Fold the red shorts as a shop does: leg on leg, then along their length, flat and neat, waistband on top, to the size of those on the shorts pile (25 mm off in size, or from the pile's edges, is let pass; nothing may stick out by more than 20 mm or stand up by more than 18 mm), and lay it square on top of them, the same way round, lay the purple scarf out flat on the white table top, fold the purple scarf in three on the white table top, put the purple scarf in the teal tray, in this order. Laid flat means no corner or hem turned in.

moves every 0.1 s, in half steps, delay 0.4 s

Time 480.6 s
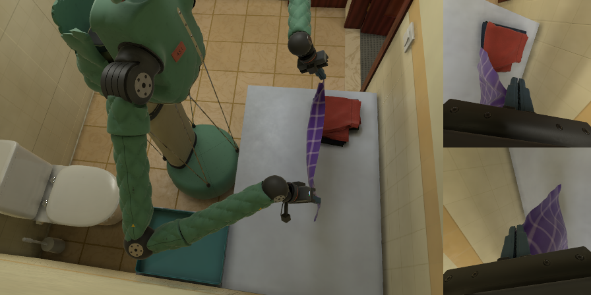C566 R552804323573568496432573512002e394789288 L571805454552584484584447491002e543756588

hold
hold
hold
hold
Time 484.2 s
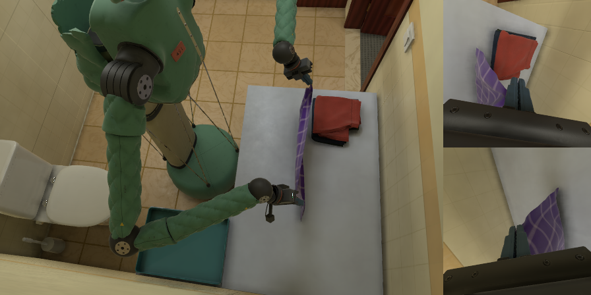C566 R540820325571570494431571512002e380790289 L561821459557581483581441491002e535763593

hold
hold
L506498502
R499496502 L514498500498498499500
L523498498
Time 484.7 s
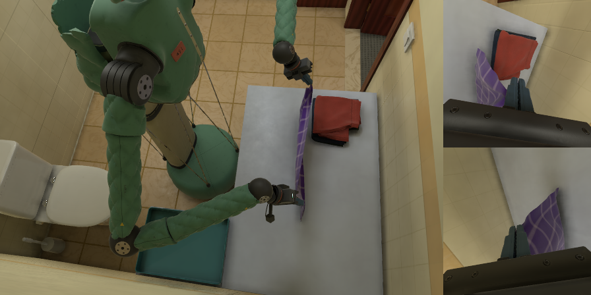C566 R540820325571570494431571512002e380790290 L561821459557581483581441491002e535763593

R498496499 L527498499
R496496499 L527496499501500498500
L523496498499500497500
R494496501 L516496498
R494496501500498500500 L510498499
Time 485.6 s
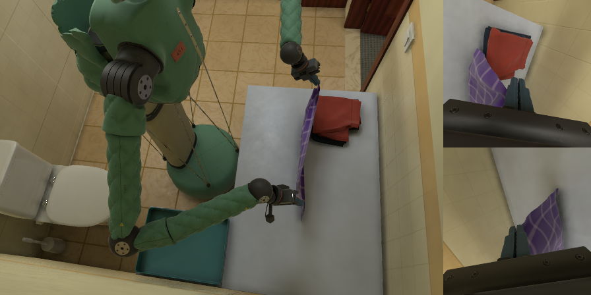C566 R539820324571570494431571512002e380789289 L569821458558580483580440492002e536763592

R473514504 L470516506
R471520505499500502500 L465518506
R468520505 L461522508501500498500e495512497
R467520507 L461524508
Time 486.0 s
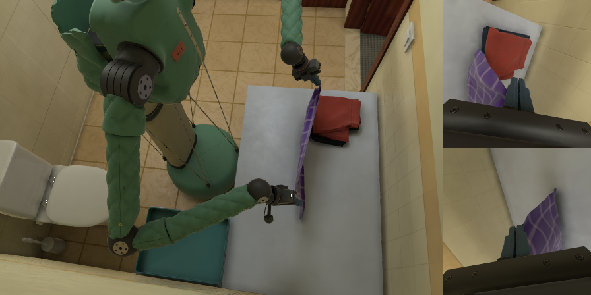C566 R538821325571570495430571511002e378789290 L570822457559579483579440492002e536763592

R470520506501500503500 L466524509501500498500
R472522506 L471524507
R475520505 L470524506
R475520505499500502500 L468524508
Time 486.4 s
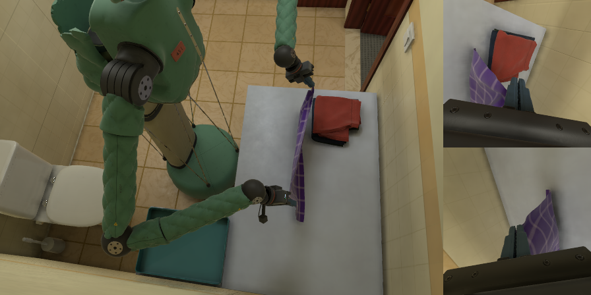C566 R532825325570571495430570512002e373788290 L563826458560579484579439492002e535766592

R472518506 L468524508
R471520505499500502500 L470524506
R472522503499500502500 L470522506
R473524504501500503500 L471524507
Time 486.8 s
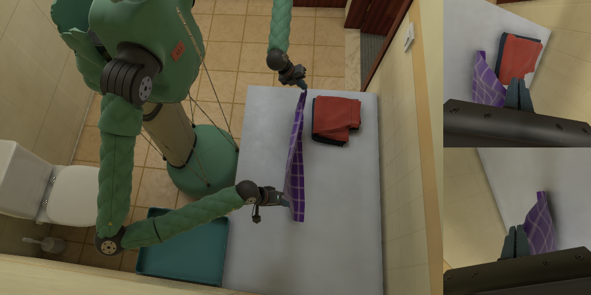C566 R526830326569572495429569512002e368786290 L556832459560578485578438491002e532770592

R475522505501500503500 L471526507
R475522505498500503500 L471526507e495512497
R473524504 L471526507
R473524504499500502500 L472526506
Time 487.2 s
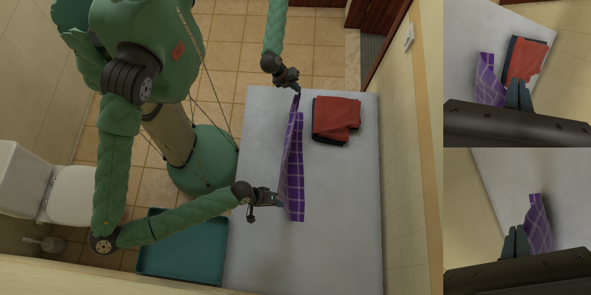C566 R521835327568573495428568512002e364785290 L549837460560578485578438491002e530773592

R475524505 L472524506
R478524505501500503500e491512511 L475522505
R481520504 L481518504
R486512503 L488514504
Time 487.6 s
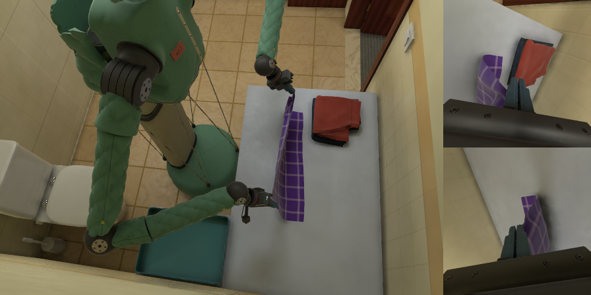C566 R516841328567574494427567511002e360784291 L544843462560578485578438491002e528776592

L493506503
R496500502
hold
hold
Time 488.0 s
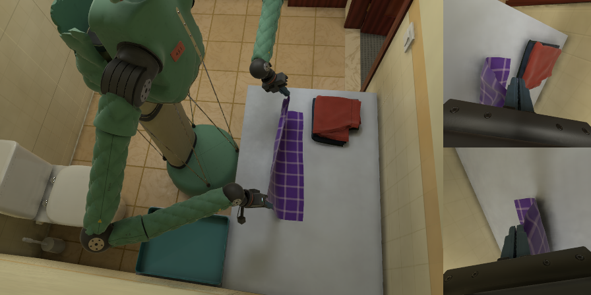C566 R511846328566575495426566512002e356785293 L538849462560578485578438491002e526780592

hold
hold
hold
hold
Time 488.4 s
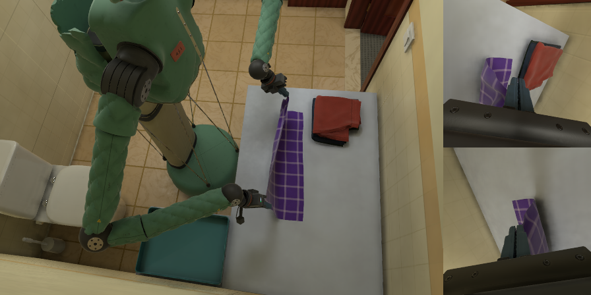C566 R510847328566575495426566512002e356785293 L538849462560578485578438491002e525780592

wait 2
R495502504 L492504505
R490508505499500502500 L485510505
R481516504 L477518506
R475522505499502502500 L471524507
R472526506498502503500 L468528508500498500500e493516493
R472528506 L467528507
R471532505499500504500 L464530508502500501500
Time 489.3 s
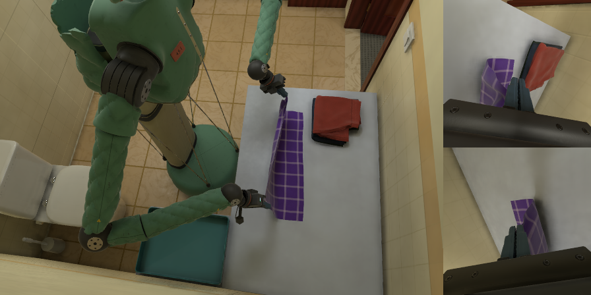C566 R509849328565576494425565511002e355785293 L536851462560578485578438491002e525781592

R471532505 L465530506
R473530504499500502500 L465528506
R472532506498500503500 L462530506
R471530507 L463528509502498501500
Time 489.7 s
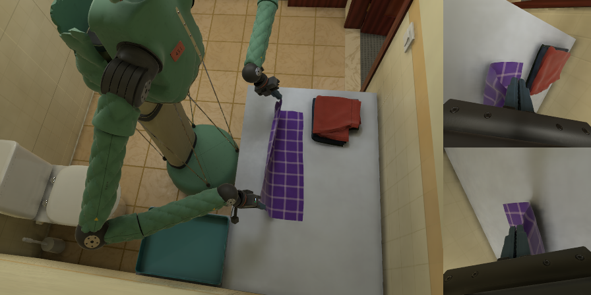C566 R503855329564577493424564512002e352785295 L529858464560579485578439492002e522784591

R471528507501500503500 L463528509e491516492
R471528507499502504500 L462528506501500503500
R472526506 L463526505
R471528507498500503500 L463528505501500503500
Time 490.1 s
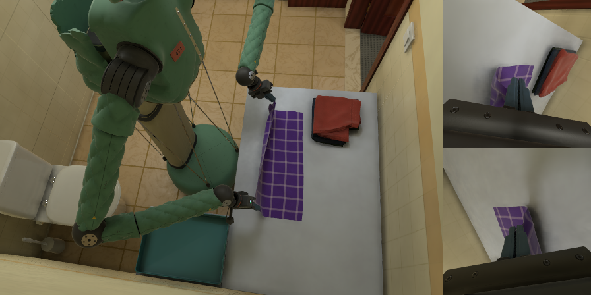C566 R498863330562578492423562511002e348785297 L522864464560579486579439491002e518789590

R471530505 L463528505
R471530505499500504500 L462528506499500502500
R471528505 L461528505501500503500
R472524506 L465524506501500503500
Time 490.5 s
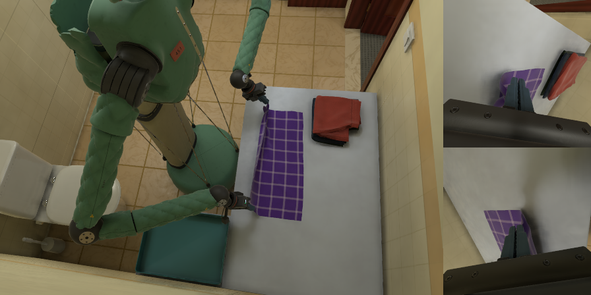C566 R492869331560580492421561512002e345786299 L514871465559580487580440491002e516793589

R473526504499500502500 L466524504e493514493
R481520504498500503500 L475518505499500502500
R488514504 L483512503
R493506503 L491506503
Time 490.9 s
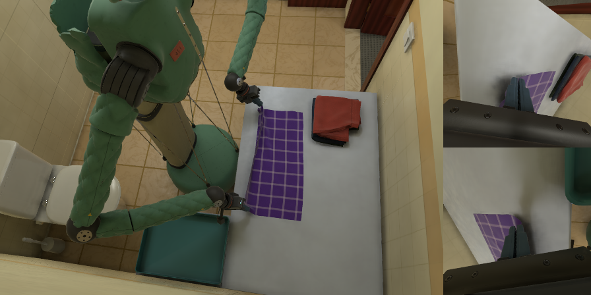C566 R486876332558581492420559512002e342786301 L506877466557581487581441491002e512797588

hold
hold
hold
hold
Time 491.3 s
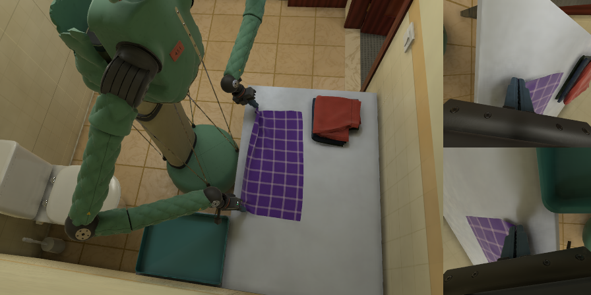C566 R482881332557582491419558511002e340787303 L501881467557581487581442491002e510800587

L499498502
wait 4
L494498501
L490498501497496501500
L483496501494494498500
L478496500492492497500
L477496499492490497500
L474496500492490497500
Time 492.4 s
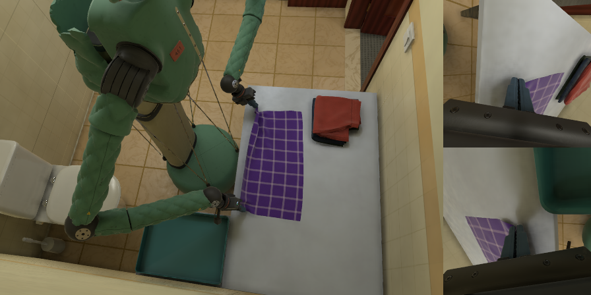C566 R482881332557582491419558511002e340787303 L501881467557581487581442491002e509800587

L472498499492490497500
L475498498494492498500
L481498500496492499500e493510493
L487498501496494499500
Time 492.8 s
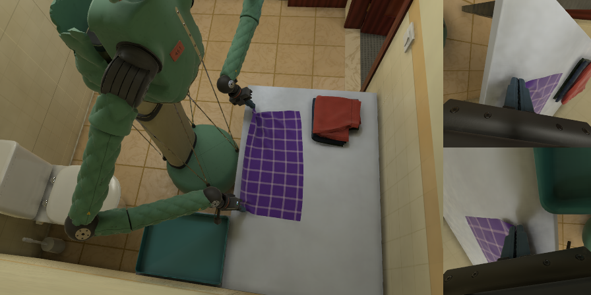C566 R482881332557582491419558511002e340787303 L497881466558580486581441498002e506803587

hold
hold
hold
hold
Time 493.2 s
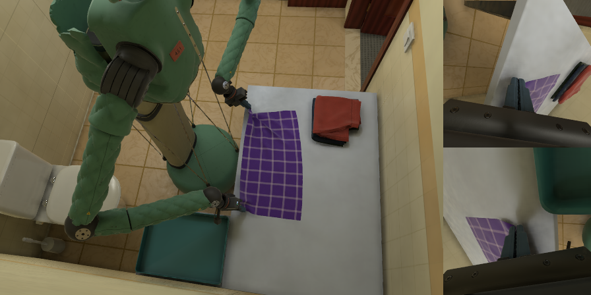C566 R482881332557582491419558511002e340787303 L492880466560579487580440506002e502806586

R499494502500500500514 L498496503500500500514
R499494502500500500516 L498494503500500500520
R499494502 L499494504
R501494503500500500519 L501494506500500500510
R501492503 L499494504
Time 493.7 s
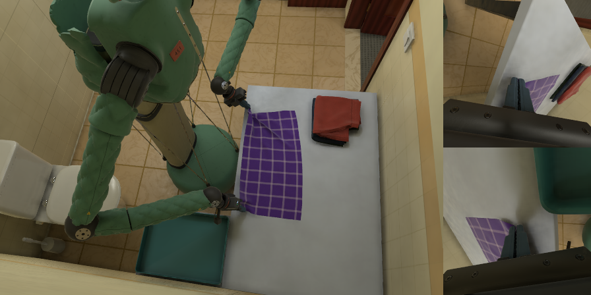C566 R482881332557582491419558511002e340787303 L491880465560579486580440508002e502806586

R499492502500500500503 L499494504500500500504
L499494504
R499494502 L499494504
R499494502
